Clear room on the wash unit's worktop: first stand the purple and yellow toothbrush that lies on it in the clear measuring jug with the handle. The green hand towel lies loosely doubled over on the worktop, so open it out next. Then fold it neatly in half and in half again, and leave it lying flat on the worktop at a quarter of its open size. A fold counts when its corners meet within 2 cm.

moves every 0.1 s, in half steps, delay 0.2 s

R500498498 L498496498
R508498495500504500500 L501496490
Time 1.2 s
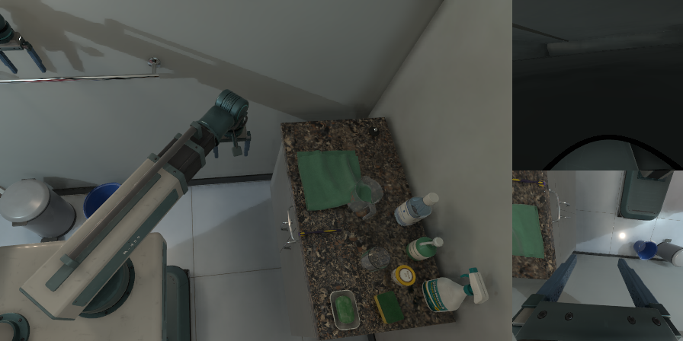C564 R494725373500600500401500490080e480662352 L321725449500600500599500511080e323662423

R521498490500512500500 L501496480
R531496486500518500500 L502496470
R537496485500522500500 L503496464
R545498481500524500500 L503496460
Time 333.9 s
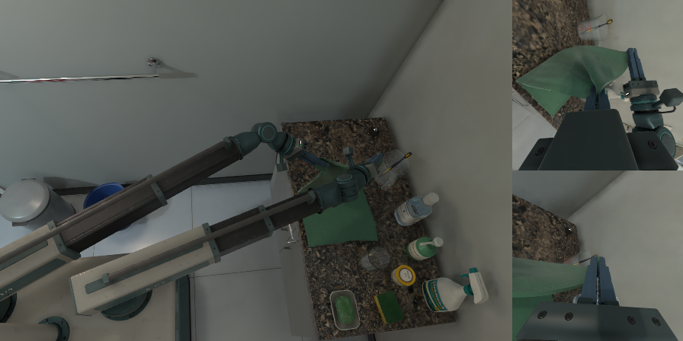C564 R618732379566537565562424480003e553708329 L572738371586548481549413498003e497708369

R498544498e504544502 L498546498e506544500
R498542498e504542500 L498544498e504542502
R498536500e502544500 L498536498e502544502
R498522498e500534500 L498522498e500534502
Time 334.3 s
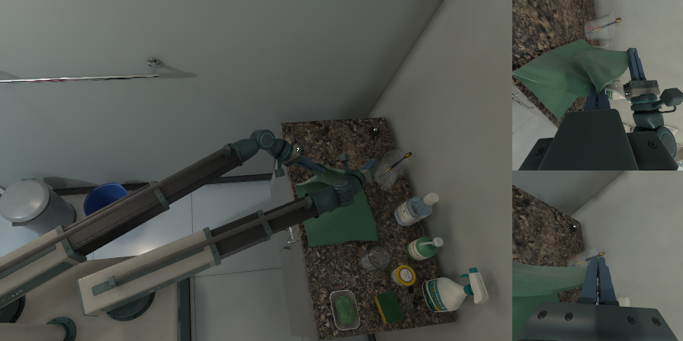C564 R618742379566538565562424480003e553718329 L572749371586548481549413498003e497718369

hold
L498496500
hold
hold
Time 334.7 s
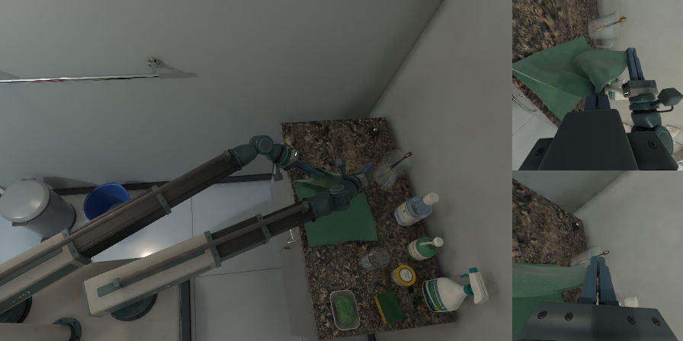C564 R618748379567536565561424479003e553725328 L572755371586547481547412498003e496725369

R498496500
hold
hold
hold
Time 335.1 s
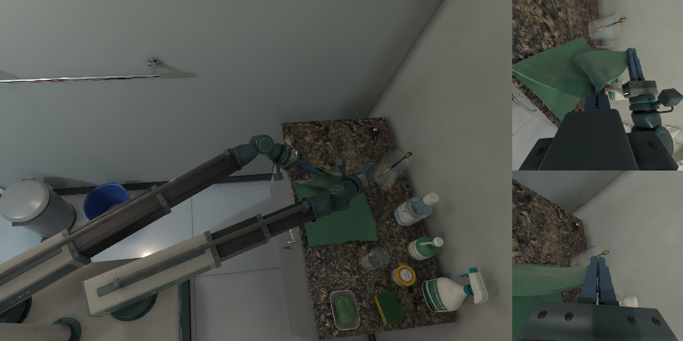C564 R618748379567536565562424479003e553724328 L572754371586547481547412498003e496724369

hold
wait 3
R495496510502500502500 L495498508500498500500
R493498520504500506500 L493498520502494500500
R490500527505500508500 L490498529502490500500
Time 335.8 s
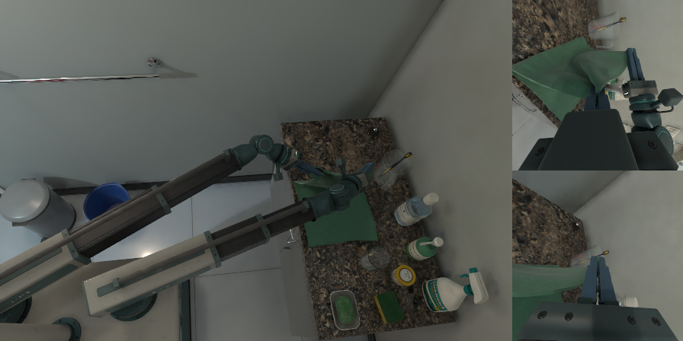C564 R618748380567536565562424479003e553724329 L572754371586547481547412498003e496724369

R490500533505500510500 L492498531502488500500
R489502537505502510500 L491498535502486500500
R489502539507502511500 L491498537504484500500
R489500541507500513500 L491500539504484500500
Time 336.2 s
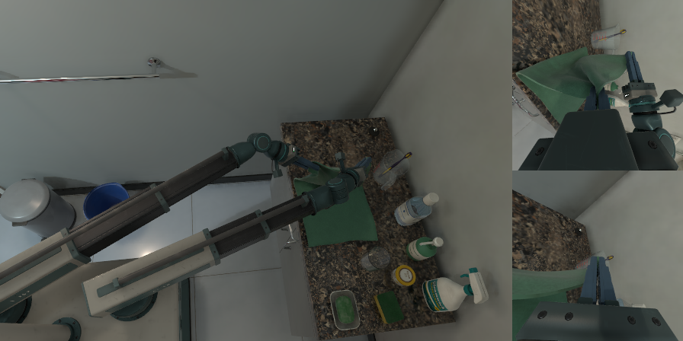C564 R616749387564538566566429476003e553724333 L571755378587547488548412501003e495724371

R489502541507500513500 L491500541502484502500
R489502543507500513500 L489498541502484502500
R487502545507502515500 L489498541504482502500
R487502545507502515500 L489498541504482502500
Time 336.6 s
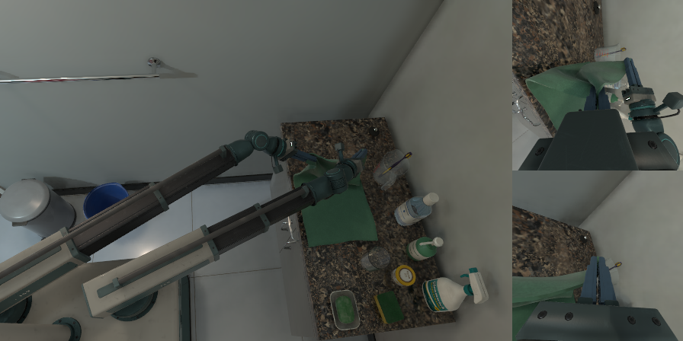C564 R614750396561540568572437472003e553725341 L569755387588548500548413505003e493725372

R486502547507502513500 L489498541502484502500
R487502543505502512500 L489498541502484502500
R489500539505500512500 L491498539502484502500
R491500535505500510500 L491496535502486502500
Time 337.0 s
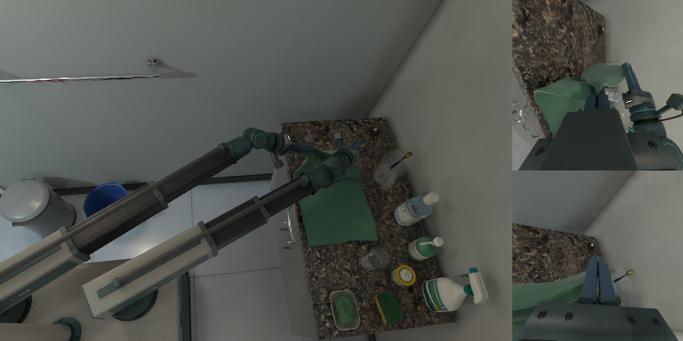C564 R612752407558543569578446468003e553725349 L567756397586549512548413509003e492725374

R492500531505502510500 L490496531502488502500
R492498527505502508500 L490496527502488500500
R492498523504500506500 L492496523502490502500
R493498514502500504500 L495496512
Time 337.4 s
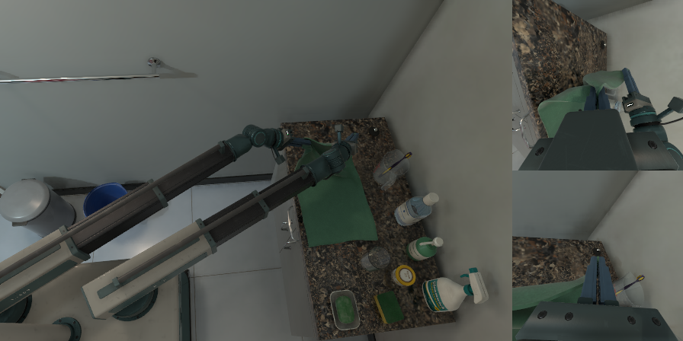C564 R610753415555545570581453465003e554725356 L565756405584550521548413512003e492725376

L496496502500498500500
hold
hold
hold
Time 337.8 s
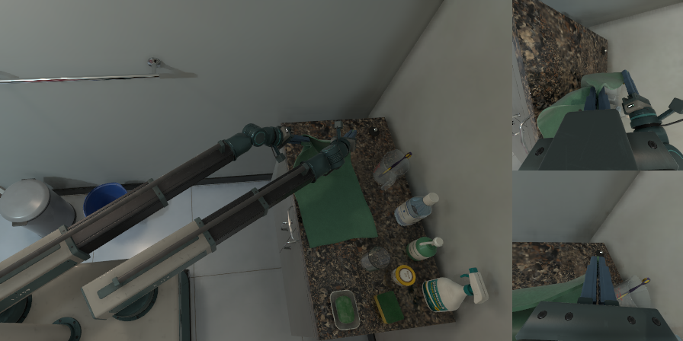C564 R609754418554546570583456465003e554725359 L565756407583550524548413514003e492725377

hold
hold
hold
hold
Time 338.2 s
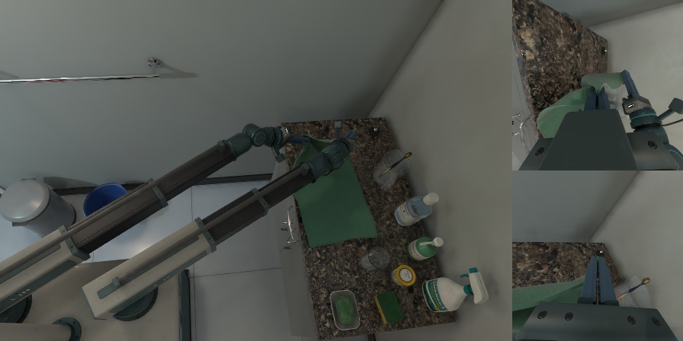C564 R610754418554546570583456465003e554725359 L565756407583550524548413514003e492725377

hold
L498496498
R498498498 L498500498
R498508498e504514500 L498510498e504514502
R498522498e504528500 L498524498e504528502
R498536498e504538500 L498538498e506538502
R498548498e506544502 L498550498e508544503
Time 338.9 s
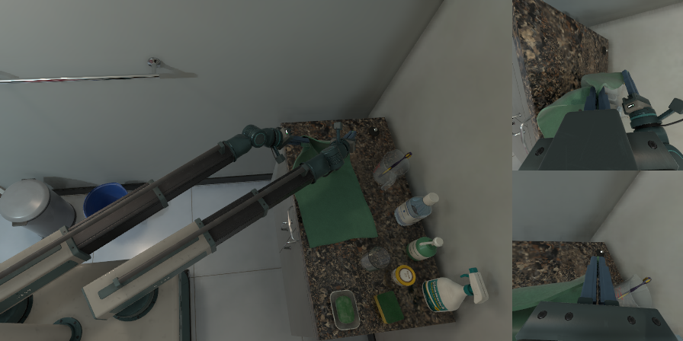C564 R610756417554546570582456465003e554726359 L565759407583550524548413514003e492726377

R498552498e506544504 L500554498e508544505
R498546498e504544502 L498546498e506544502
R498544498e504544502 L498546498e504544502
R498542498e504542502 L498544500e504542502
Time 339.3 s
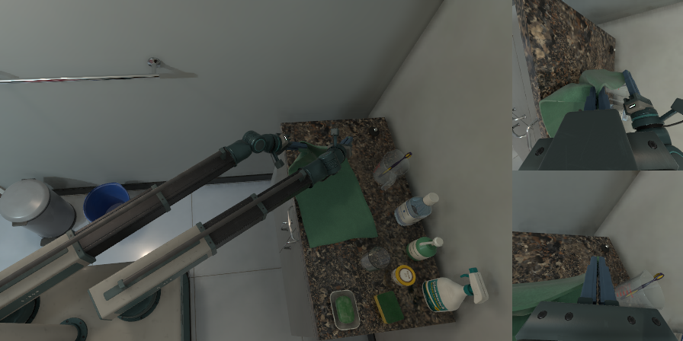C564 R610767417554547570583456465003e554735360 L565770407582551524549414514003e492735377

R498542498e504542502 L498544500500500496500e504542502
R498542498e504542500 L498544498e502542502
R498538498e502544500 L498540498e502544500
R498528498e500542498 L498530498e498542500
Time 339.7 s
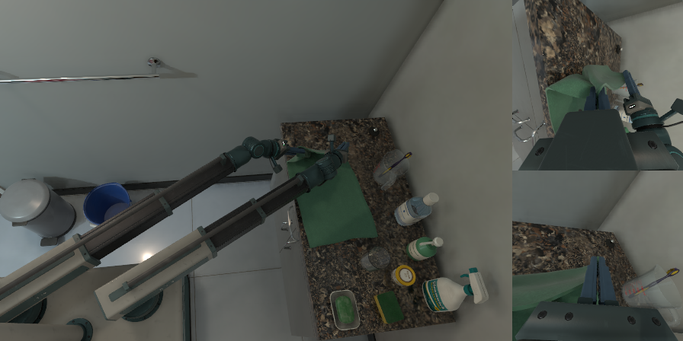C564 R610777417554547570583456465003e554745360 L565779407582551524549414514003e492745377

R498512498 L498514498
hold
hold
hold
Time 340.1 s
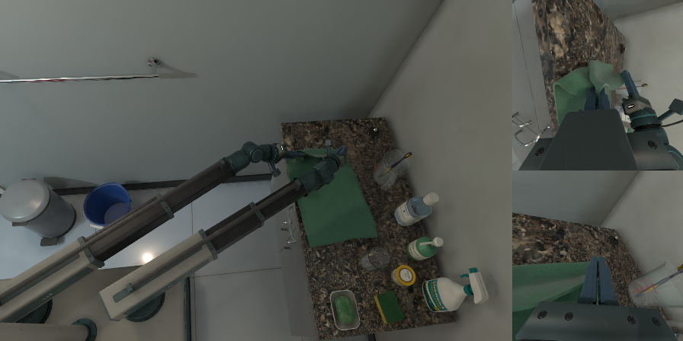C564 R610783417554546570583456465003e554754359 L565785407583550524548413514003e492754377

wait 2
R498494500 L498496500
R497494508504502502500 L496494506502498498500
R495492516508502507500 L493492514504494498500
R492490521507502509500 L493490520504492498500
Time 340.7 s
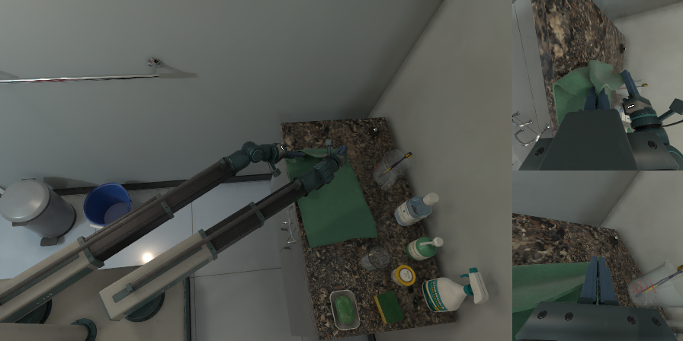C564 R610782417554546570583456465003e554753359 L565785407583550524548414514003e492753377

R490488525509502509500 L492486521504492498500
R488488529511504509500 L492486525506492496500
R488490531511504511500 L492486527508490497500
R488490533511504511500 L490484529508488497500
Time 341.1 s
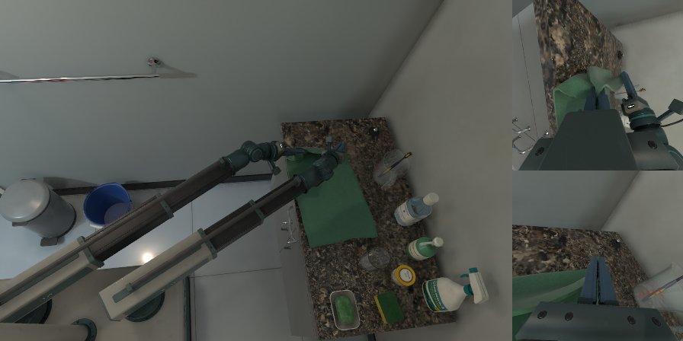C564 R608782422553545572584462461003e554753363 L564784411582548530546412513003e491753378

R490488533513504511500 L488484529508488497500
R492488533513502511500 L488484529508488497500
R491488535511502511500 L488484529508488497500
R490490533511504511500 L488484529508490497500
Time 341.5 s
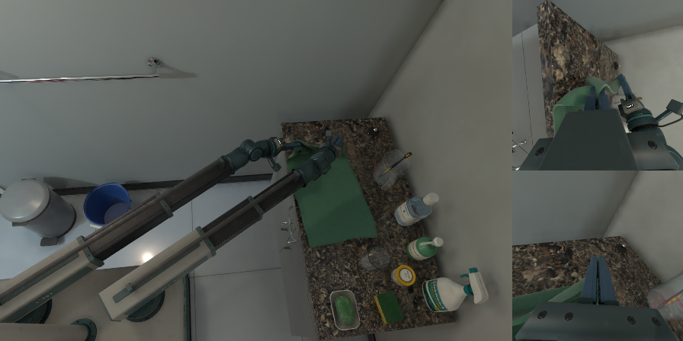C564 R606781430552543574585473455003e553753368 L562782418581545539544411512003e491753379

R488490529511504511500 L488484529508490497500
R488490527511502511500 L490484525508490499500
R490490525511502511500 L490486521508490499500
R490490521509502509500 L493488520506492498500
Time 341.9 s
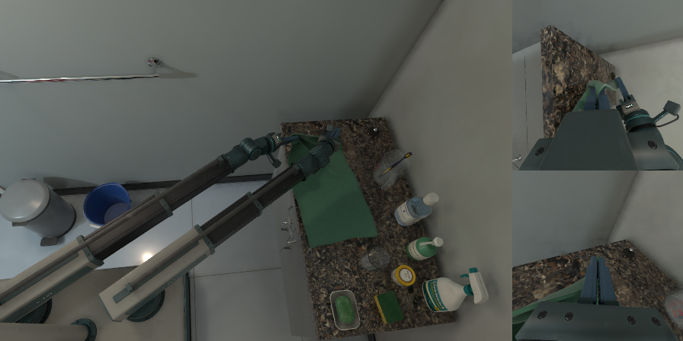C564 R605780437550541576586484452003e553753374 L560779425578541548541409510003e490753380

R491490517508502507500 L493488518506494498500
R495492508 L495492510504496498500
hold
L498494498
